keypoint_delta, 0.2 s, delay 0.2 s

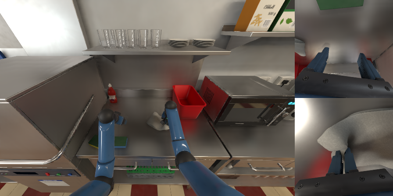R 164 646 545, 3 99 15, -88 -5 47, 11. L -195 534 477, 2 81 59, -97 -13 22, 75. Camera 664, 0 58 82, 100 0 0

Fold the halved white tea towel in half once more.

R495474493494498521502496517 L500500500
